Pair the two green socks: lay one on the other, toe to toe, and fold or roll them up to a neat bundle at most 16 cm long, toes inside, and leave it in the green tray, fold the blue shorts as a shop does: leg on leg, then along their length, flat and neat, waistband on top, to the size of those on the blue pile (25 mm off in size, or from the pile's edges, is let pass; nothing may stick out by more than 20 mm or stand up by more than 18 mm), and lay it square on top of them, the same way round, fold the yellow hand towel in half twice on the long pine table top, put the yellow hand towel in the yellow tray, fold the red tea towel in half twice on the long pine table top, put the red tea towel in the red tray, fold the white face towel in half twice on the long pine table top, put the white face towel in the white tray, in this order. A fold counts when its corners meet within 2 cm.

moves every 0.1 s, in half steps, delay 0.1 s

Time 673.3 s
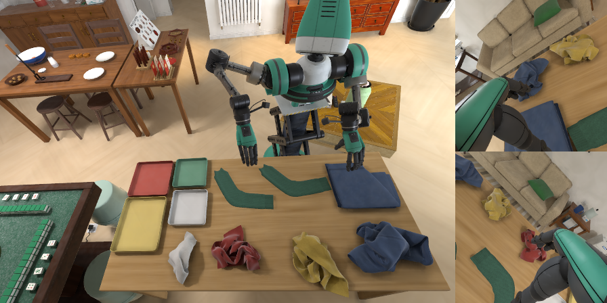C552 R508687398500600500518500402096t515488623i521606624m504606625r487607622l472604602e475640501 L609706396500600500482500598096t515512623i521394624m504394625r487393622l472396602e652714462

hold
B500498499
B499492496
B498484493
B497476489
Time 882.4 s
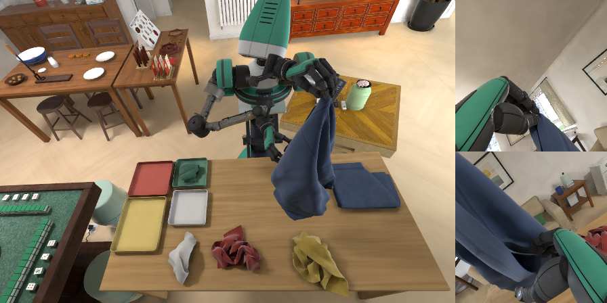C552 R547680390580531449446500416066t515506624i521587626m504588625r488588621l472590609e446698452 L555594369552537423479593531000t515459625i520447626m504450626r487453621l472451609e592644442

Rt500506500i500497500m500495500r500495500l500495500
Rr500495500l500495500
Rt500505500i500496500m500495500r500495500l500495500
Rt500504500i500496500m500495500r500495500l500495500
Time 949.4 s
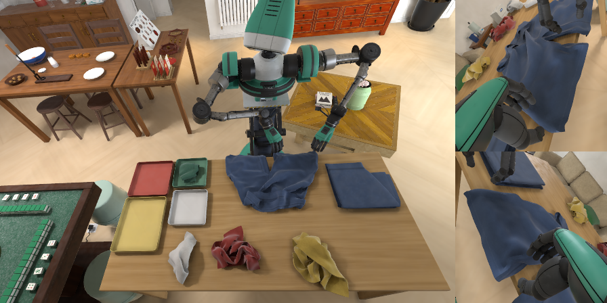C552 R546752455500600499557499418040t515519624i521574625m504574625r488575621l472577609e448686466 L605752452500600499572501570041t515481624i521425625m504426625r488425621l473423609e669666527

R432458433501474502500 L463458413500518500500
R431468430500474500500 L463470411500518500500
R432480433500476500500e454458543 L463480413500518500500
R434490437500476500500e466466534 L465488417498518501500
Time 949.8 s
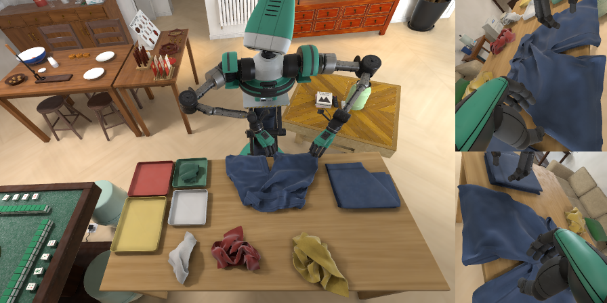C552 R532743442500600500571500430040t515519624i521574625m504574625r488575621l472577609e433675476 L598743435500600500580500560041t515481624i521425625m504426625r488425621l473423609e668676512

R437498440500476500500 L464494422498518501500
R437504445502476499500 L463502424500518500500e462536420
R436500443500476500500 L460502421498516501500e455526421
R434504443500476500500 L460504421498516501500
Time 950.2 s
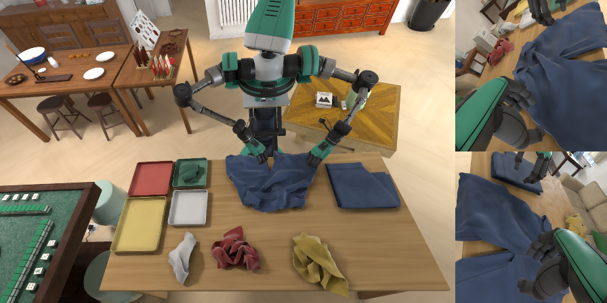C552 R519742429500600500583500443040t515519624i521574625m504574625r488575621l472577609e428670482 L590742418499600501587500548041t515481624i521425625m504426625r488425621l473423609e661685495

R437506447500476500500 L461508425499518498500
R446506452500478500500 L464506432497516499500
R456508461500480500500 L471508445498512501500
R469506473500486500500 L481506460498508501500
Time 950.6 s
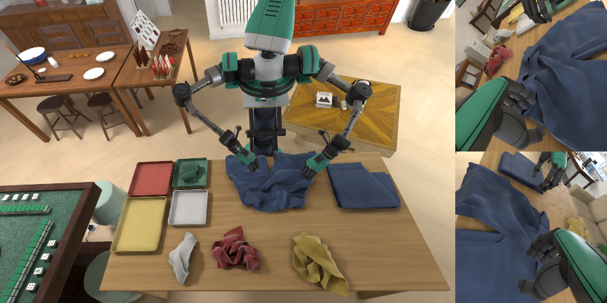C552 R505743418500600500591500458040t515519624i521574625m504574625r488575621l472577609e427671483 L581743402500600501593500537041t515481624i521425625m504426625r488425621l473423609e649690479

R481504484498492501500 L487504477498506501500
L494500489
R497500499
R500498500500500500500
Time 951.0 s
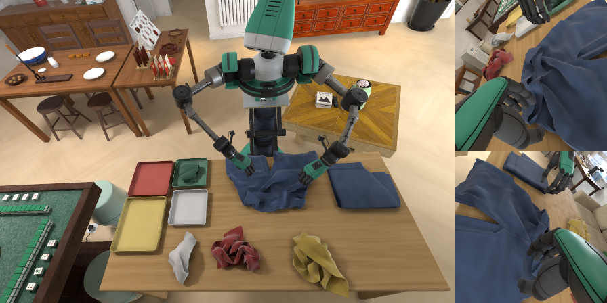C552 R501744413500600500593500465040t515519624i521574625m504574625r488575621l472577609e427673483 L578744396499600500595501532041t515481624i521425625m504426625r488425621l473423609e643692473

hold
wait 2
B502500500
B509500500
B518500500
